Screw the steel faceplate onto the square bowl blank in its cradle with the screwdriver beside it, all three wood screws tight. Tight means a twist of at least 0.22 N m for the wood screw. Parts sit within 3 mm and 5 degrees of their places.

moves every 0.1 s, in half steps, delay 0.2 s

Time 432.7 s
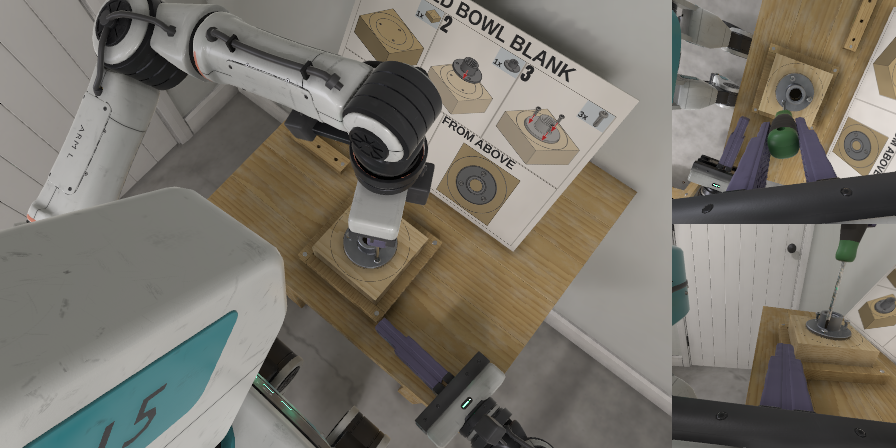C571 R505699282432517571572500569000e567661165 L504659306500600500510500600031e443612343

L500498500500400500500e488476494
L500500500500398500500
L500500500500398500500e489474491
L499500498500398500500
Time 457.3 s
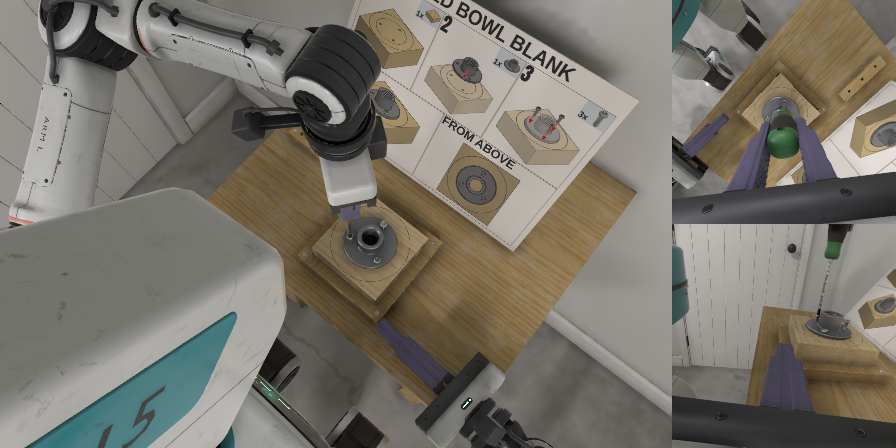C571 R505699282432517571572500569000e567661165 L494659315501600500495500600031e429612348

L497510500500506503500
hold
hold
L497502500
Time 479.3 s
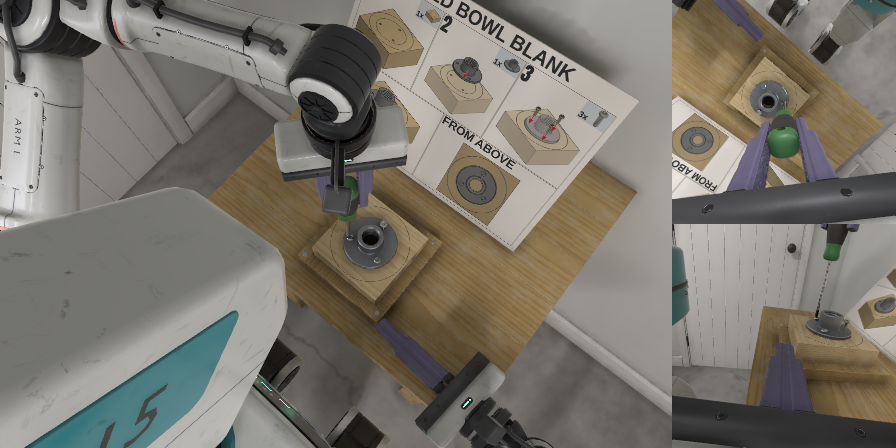C571 R505699282432517571572500569000e567661165 L494659315500600500405500469031e423598342

L500500500500398500500
L499500498500398500500e493472480
L502500499500398500500
L500498500500398500500e494470475
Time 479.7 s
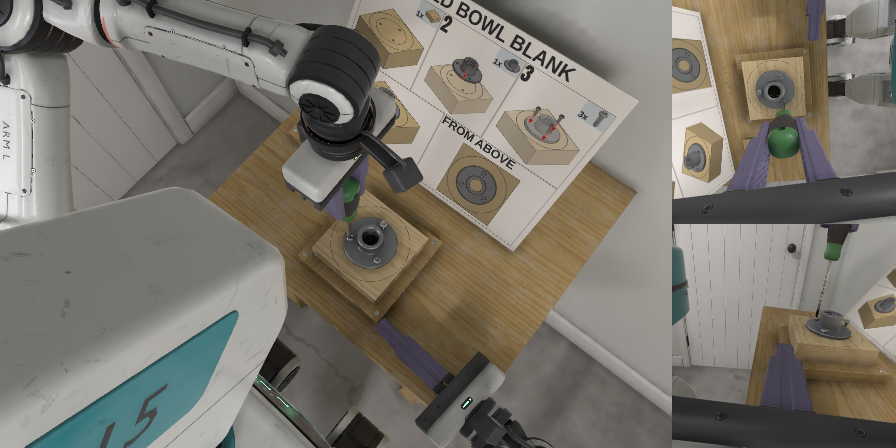C571 R505699282432517571572500569000e567661165 L494659315500600500454500411031e422593338

L500500500500398500500
L500500500500398500500e495472472
L500500500500400500500
L502498499500400500500
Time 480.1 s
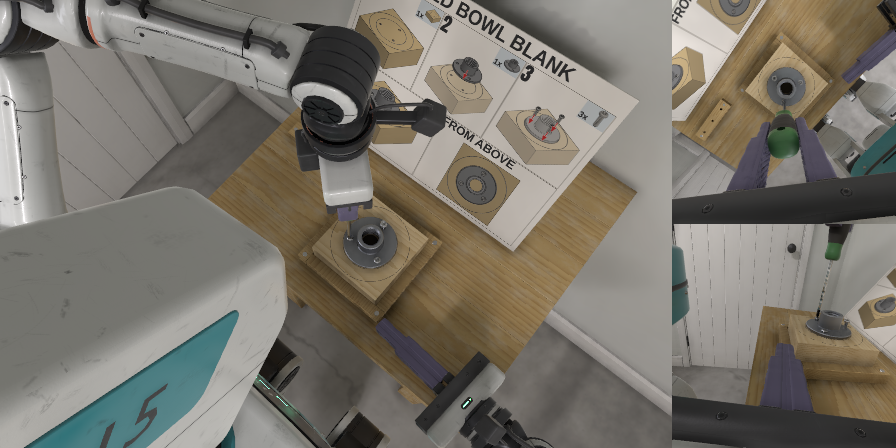C571 R505699282432517571572500569000e567661165 L494659315500600500531500405031e421586333

L500498500500398500500e498486487
L500500500500398500500e498496497
L500502500500398500500e498500501
L500502497500406500500e499506506
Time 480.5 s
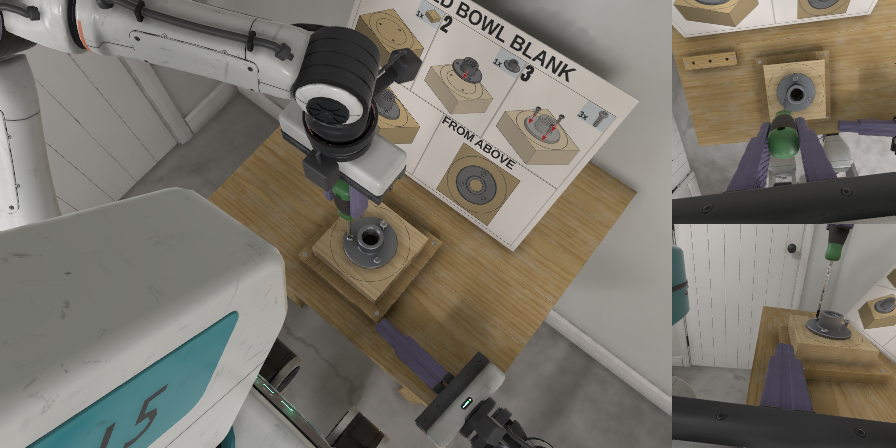C571 R505699282432517571572500569000e567661165 L494659315499600500589501454031e421583329

L500502497500442500500
hold
hold
L500500500500500500500
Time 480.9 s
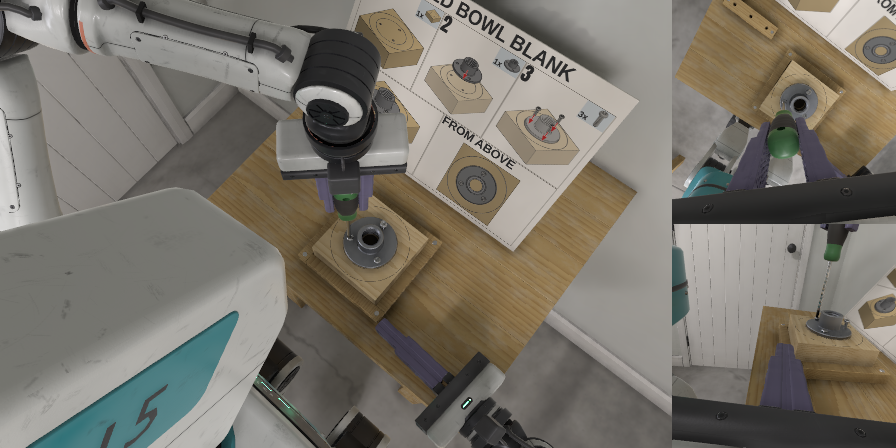C571 R505699282432517571572500569000e567661165 L494660315500600500600500507031e421584330

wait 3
L501502502
L501506502
L500510500
L500512500
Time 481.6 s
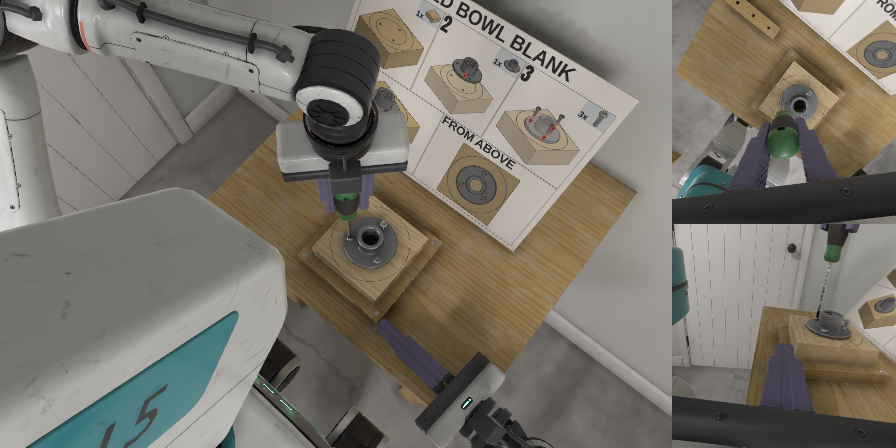C571 R505699282432517571572500569000e567661165 L494660315500600500600500508031e421584330

L500516500500506500500
L500518500500540500500
L500518500500578500500
L500518503497596500500
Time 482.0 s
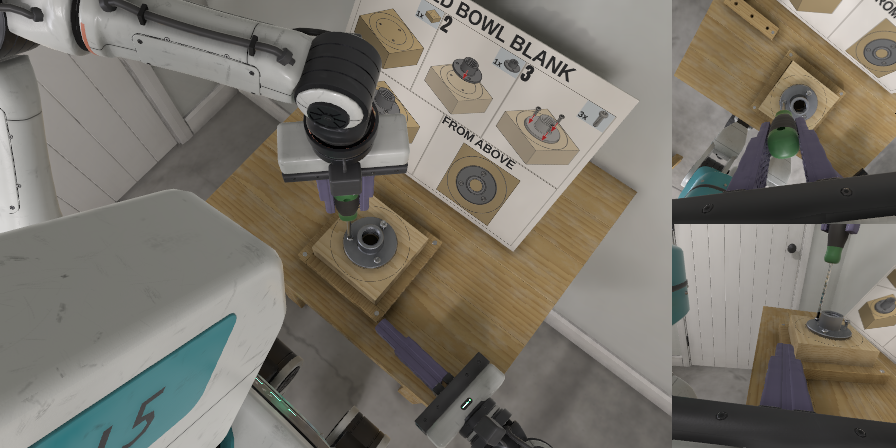C571 R505699282432517571572500569000e567661165 L494660315500600501600500495031e421585331

L500518503497598500500e502534533
L500518503497598500500e504530526
L501518502498598501500e504532526
L500518500498596501500e506534525
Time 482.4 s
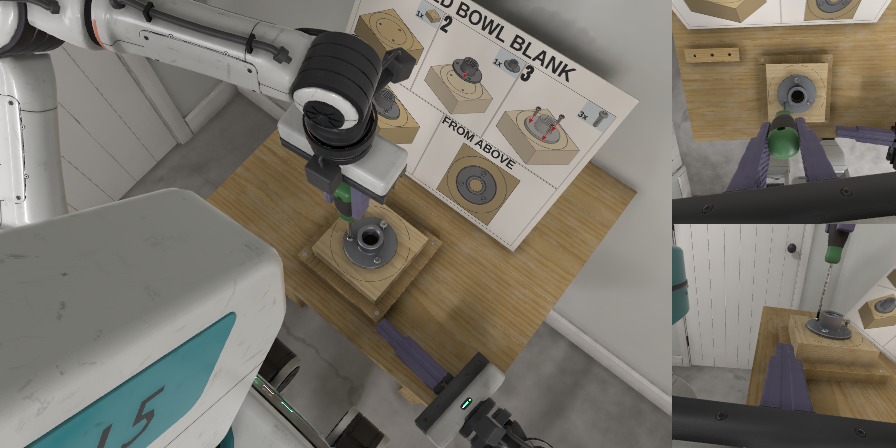C571 R505699282432517571572500569000e567661165 L494660315500600501571501430031e422591337

L500518500497596500500e503534525
L498518501497598500500e503534525
L498518501497598500500e505534524
L500518503498598501500e505532521
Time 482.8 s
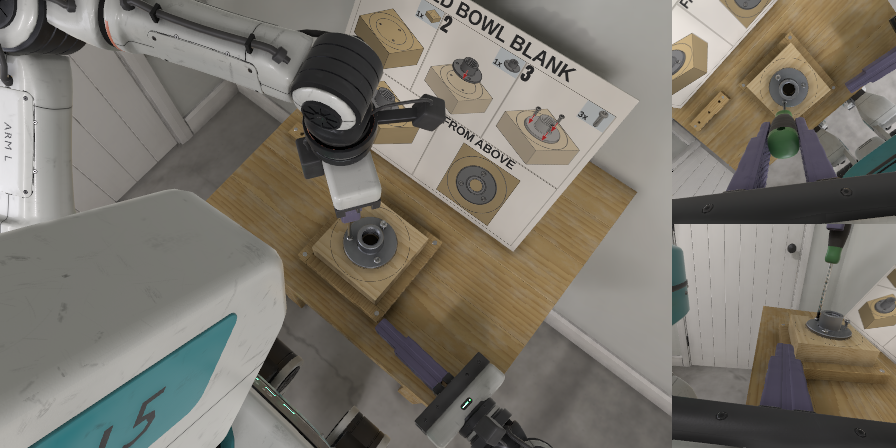C571 R505699282432517571572500569000e567661165 L494660315500600501506501400031e424597341

L501518502498598501500e508532519
L501518502498598501500e508532519
L500518500498598501500e507532517
L498518501498598501500e506532515
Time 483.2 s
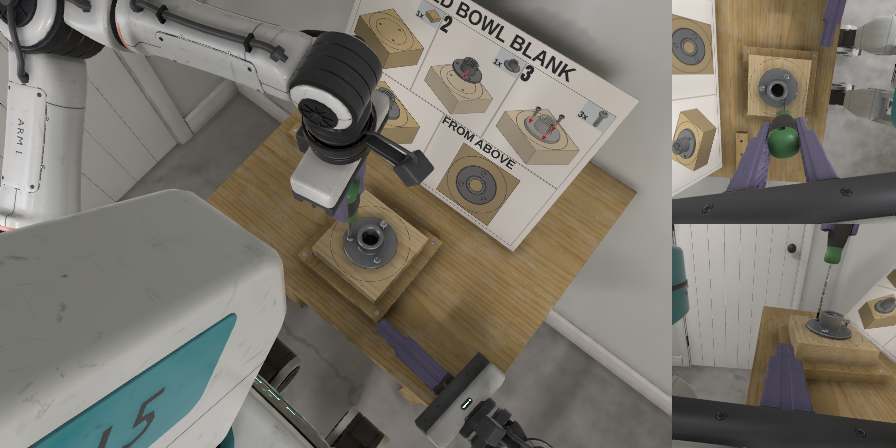C571 R505699282432517571572500569000e567661165 L494660315500600501437501422031e425602344

L498516501498598501500e506532515
L498518501497598502500e508532514
L500518500498598501500e509530513
L499518498500598503500e511530512
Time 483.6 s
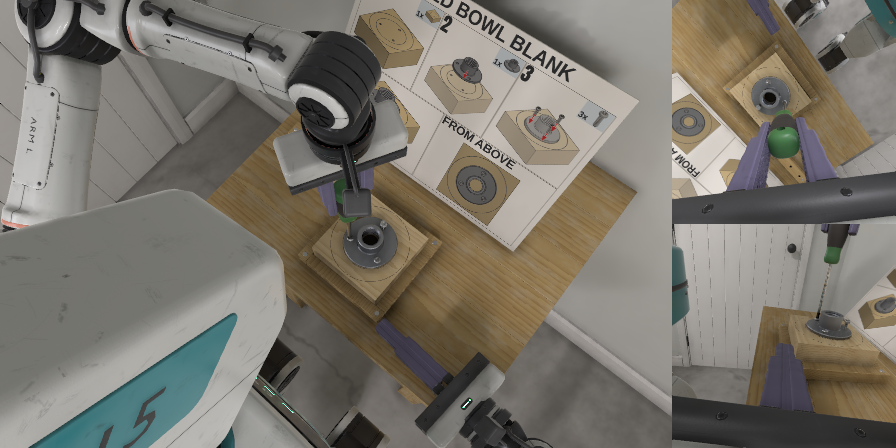C571 R505699282432517571572500569000e567661165 L494661315501600501401501485031e427607347

L499518498500592503500e510528510
L498518501497558502500
L498518501497522502500
hold
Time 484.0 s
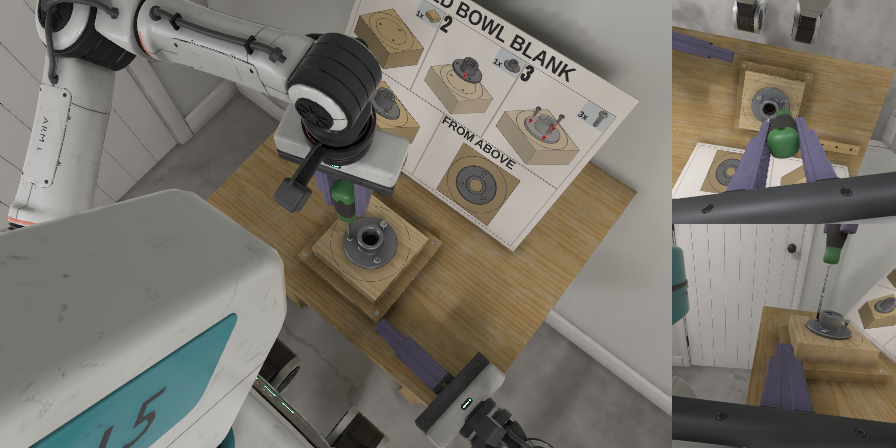C571 R505699282432517571572500569000e567661165 L494661315501600501410501544031e429612348

hold
L499518498500528503500
L499518498500550503500
L499518498500536503500
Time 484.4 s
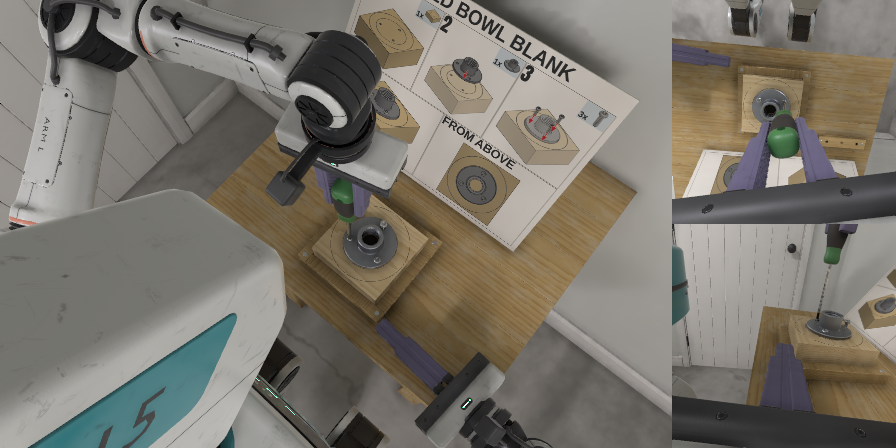C571 R505699282432517571572500569000e567661165 L494661315501600501415500553031e429612348

L497518500497514502500
hold
hold
hold
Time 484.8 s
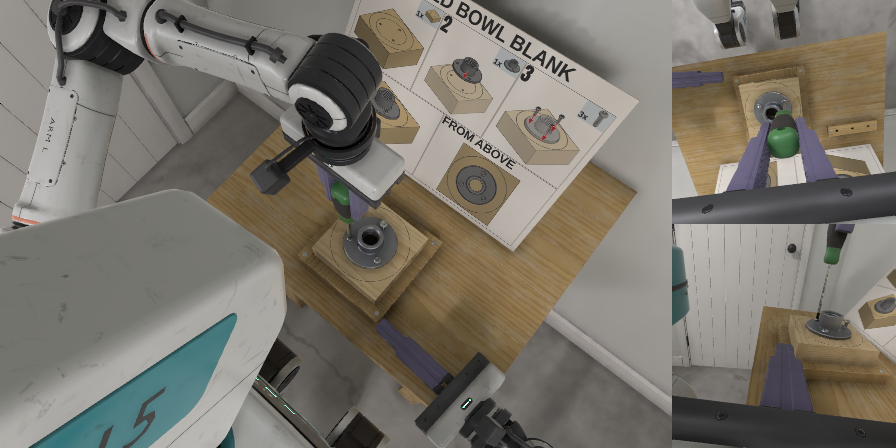C571 R505699282432517571572500569000e567661165 L494661315501600501425500566031e430614349

L497518500498528504500e496498501
L499518498498550504500e492490499
L498518501498536501500
L498518501497514502500
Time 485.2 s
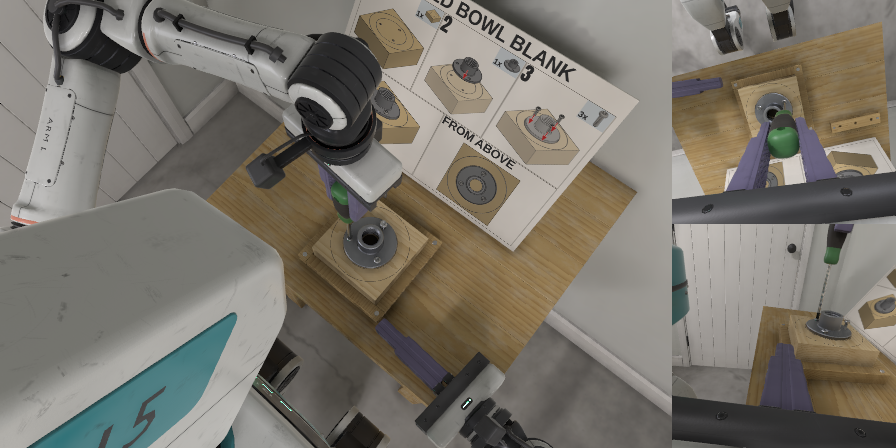C571 R505699282432517571572500569000e567661165 L494661315501600501439500579031e429612348

hold
L500518500500502503500
hold
hold
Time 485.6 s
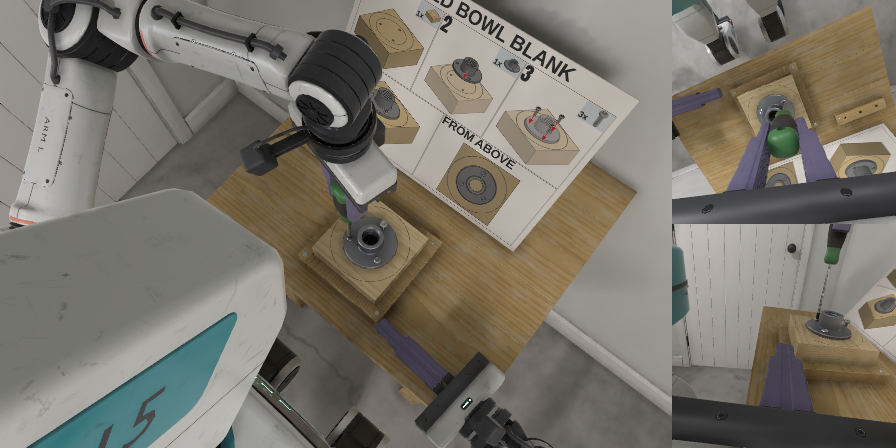C571 R505699282432517571572500569000e567661165 L494661315501600500443500582031e429612348

L498516501498526501500
L498516501498548501500
L498516501498536501500
L500518500500516503500
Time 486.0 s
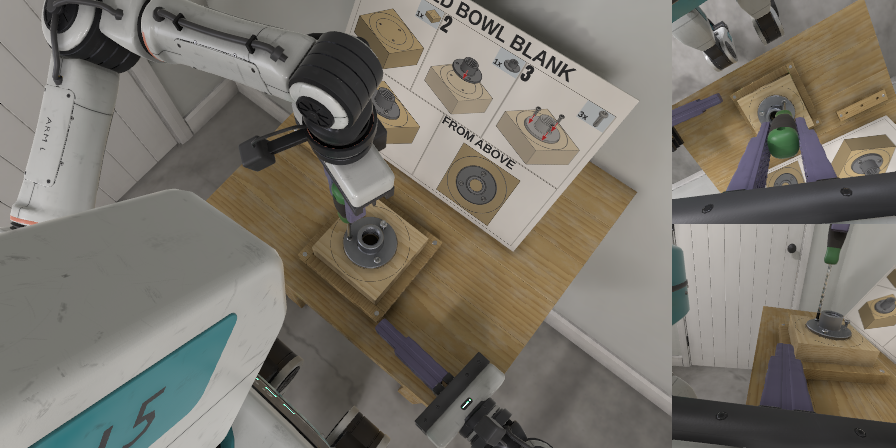C571 R505699282432517571572500569000e567661165 L494661315501600500455500589031e429612348

hold
hold
L498518501498500501500
hold
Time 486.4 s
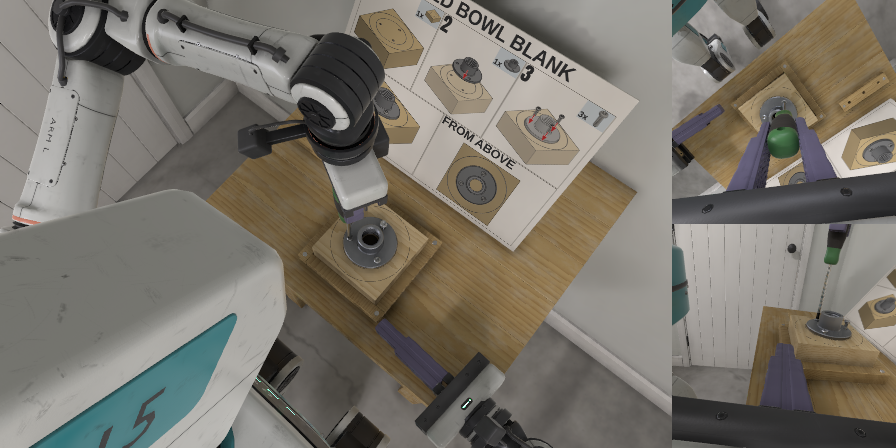C571 R505699282432517571572500569000e567661165 L494661315500600501465500594031e430614349

L498518501498504501500
L498518501498526501500
L500518500498546501500e503514505
L500518500500534503500
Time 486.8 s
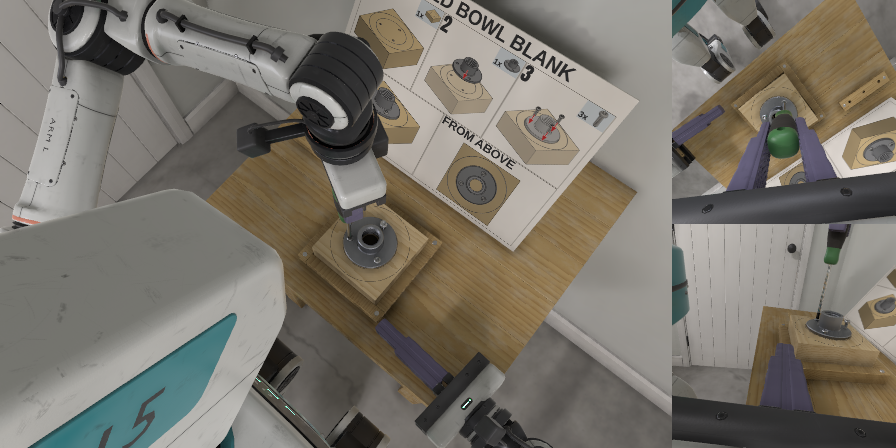C571 R505699282432517571572500569000e567661165 L494661315501600500473500596031e430614349

L500518500500514503500
hold
L498518501498502501500
hold
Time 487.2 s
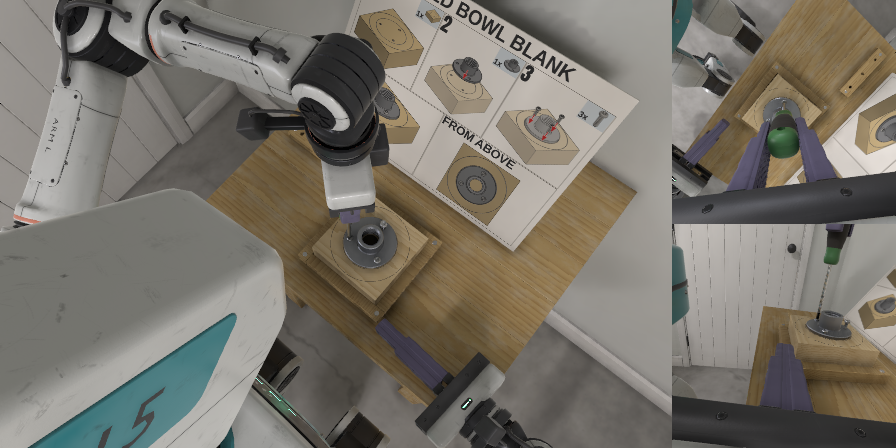C571 R505699282432517571572500569000e567661165 L494661315500600501488499599031e431614349

hold
L498518501498526501500
L498518501498548501500
L500518500498536501500
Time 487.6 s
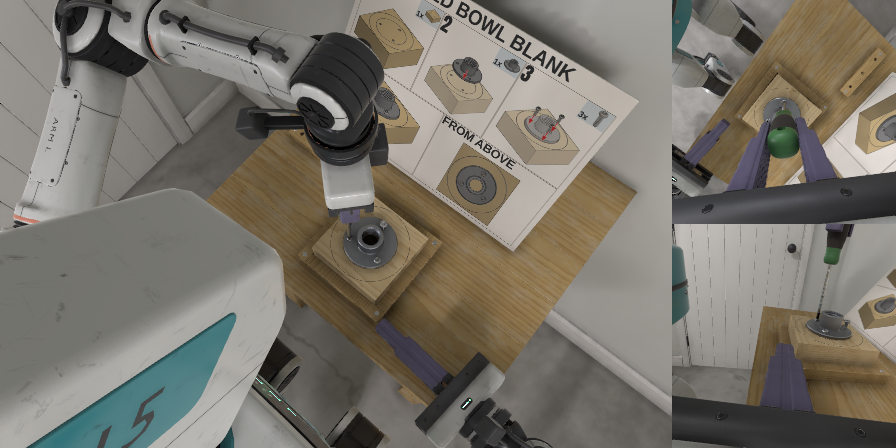C571 R505699282432517571572500569000e567661165 L494661315501600500496500600031e431615349

L501516502500516503500
hold
hold
L498516501500504500500
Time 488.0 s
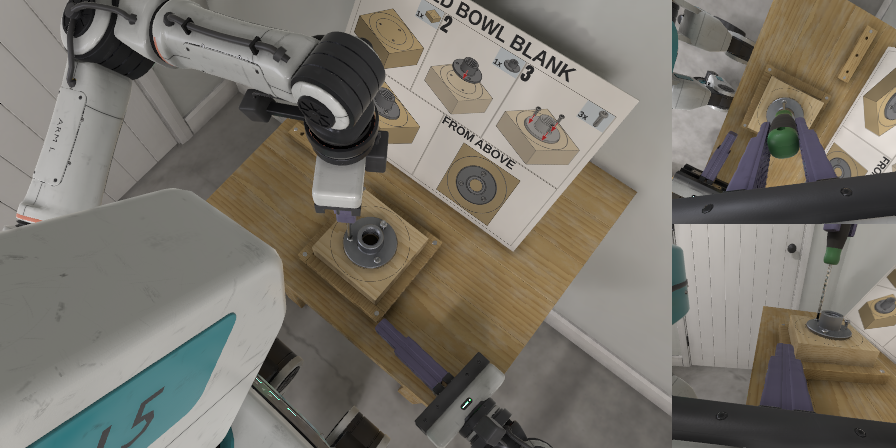C571 R505699282432517571572500569000e567661165 L494661315500600500511500599031e432616349

hold
hold
L500516500498506501500
L498516501498508501500
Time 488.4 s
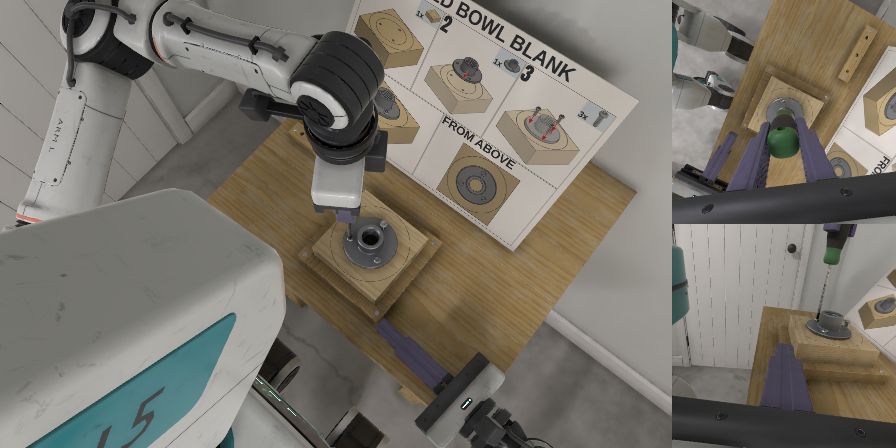C571 R505699282432517571572500569000e567661165 L494661315500600500512500599031e431617349

L498516501500508500500
hold
hold
L501510502500502503500
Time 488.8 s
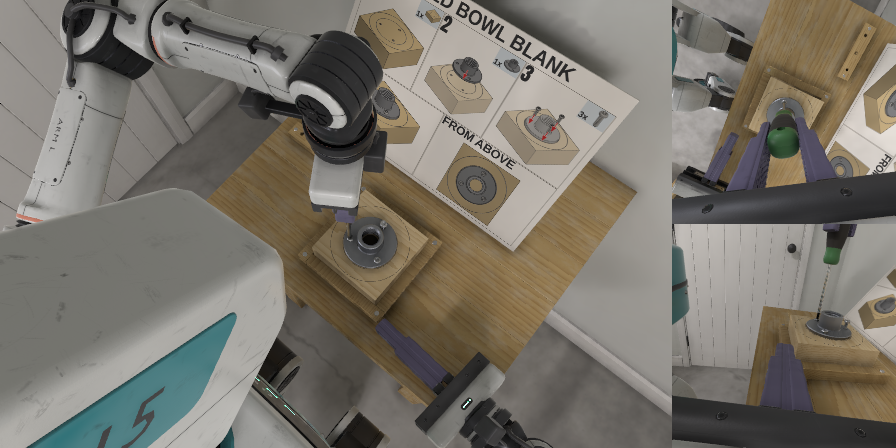C571 R505699282432517571572500569000e567661165 L494661315501600500514500599031e431617350

L500502500500496503500
L499494498500488500500
L499486498500474500500e493476493
L500486500500442500500e482452486
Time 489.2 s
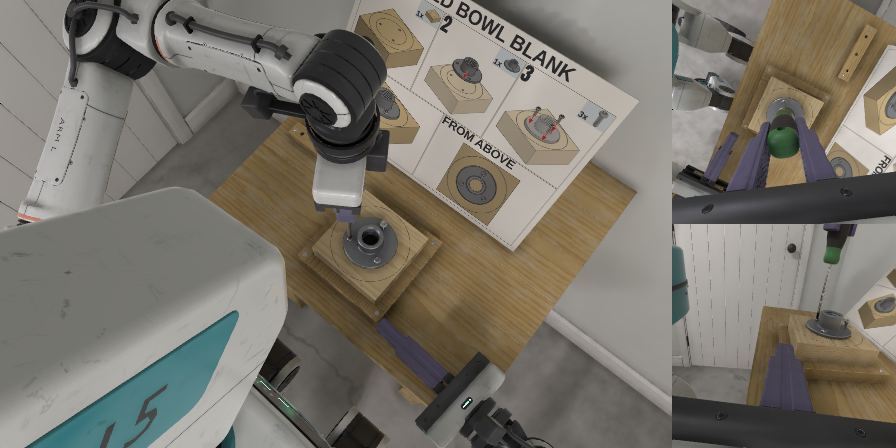C571 R505699282432517571572500569000e567661165 L494661315500600500511500599031e432617349

L500494500500410500500e481456487
L498498501500396500500
L498498501500394500500e486474490
L498496501500392500500
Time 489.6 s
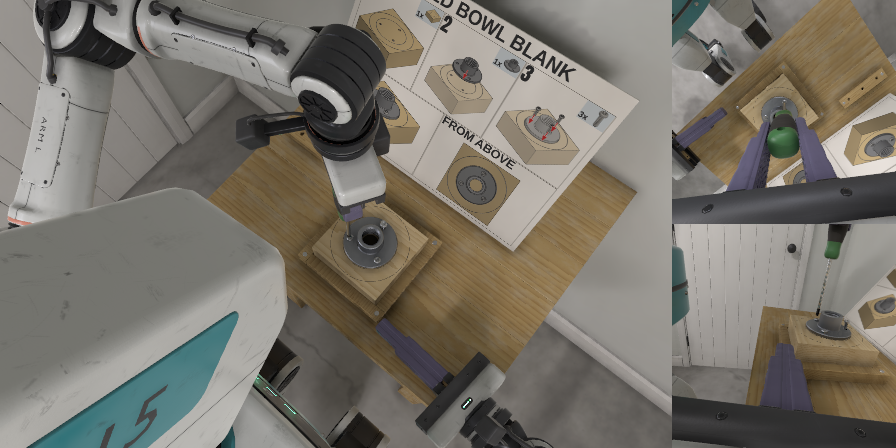C571 R505699282432517571572500569000e567661165 L494659315500600500452500587031e428608347

L498496501500392500500e486472488
L500498503500394500500
L500498500500394500500e490472485
L502498499500394500500
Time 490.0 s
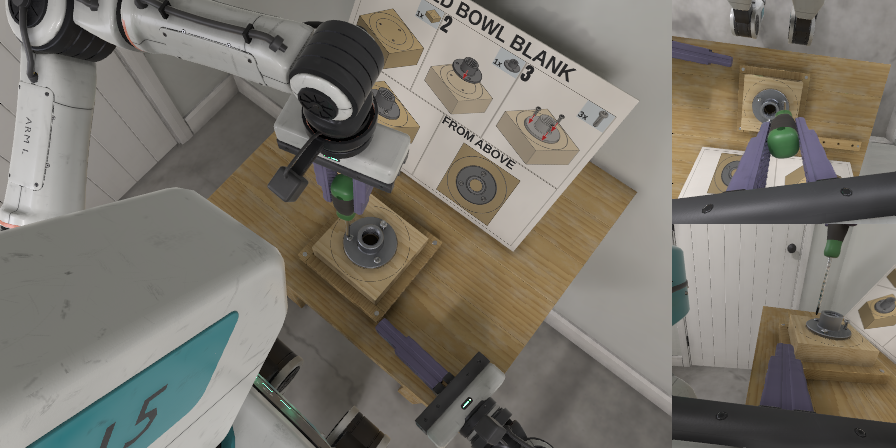C571 R505699282432517571572500569000e567661165 L494658315500600500403500524031e425602344

L500496500500394500500e490470483
L498496501500392500500
L498496501500392500500
L499498498500394500500
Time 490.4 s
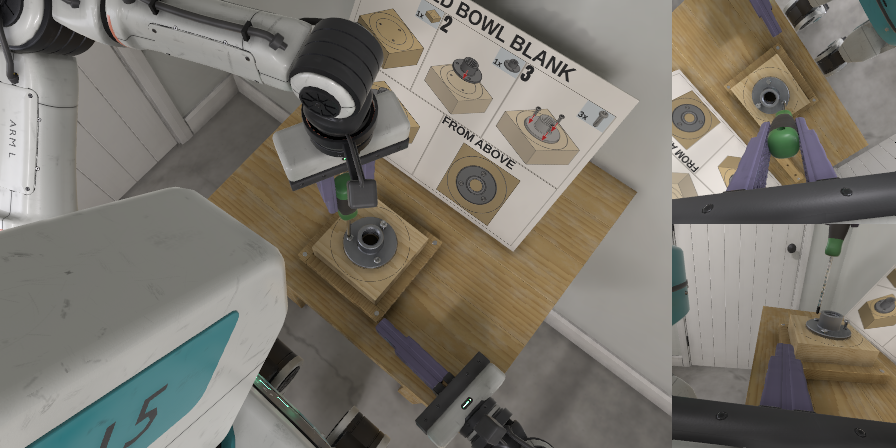C571 R505699282432517571572500569000e567661165 L494657315500600500417500445031e423596341

L500498497500394500500
L499496498500394500500e494470475
L500496500500394500500
L500496500500394500500e495468472
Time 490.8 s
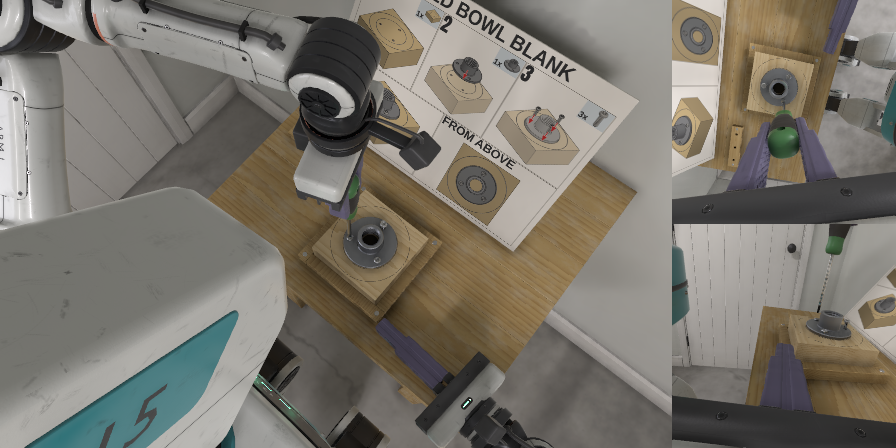C571 R505699282432517571572500569000e567661165 L494657315500600500483500401031e421591336

L500498500500394500500
L502496499500394500500e496470466
L502496499500398500500
L504490499500422500500e501490487
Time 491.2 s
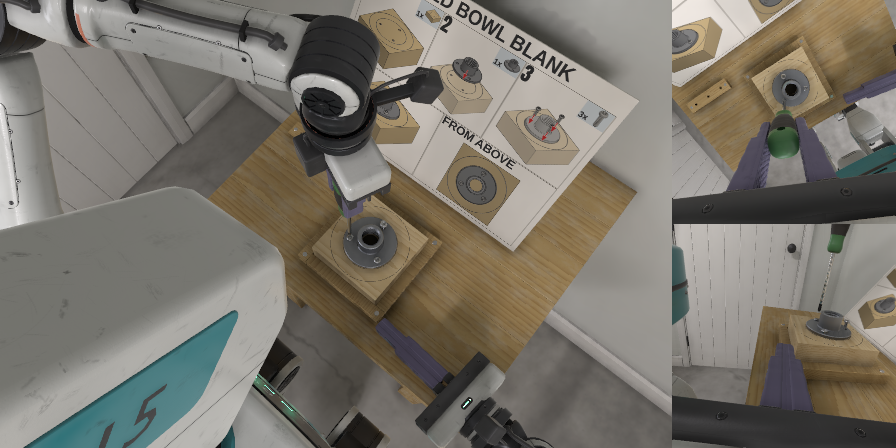C571 R505699282432517571572500569000e567661165 L494656315500600500560500420031e420584330

L506488501500450500500e505504507
L508490504500462500500e506504505
L511492505500462500500e508496494
L516494506500462500500e513498493
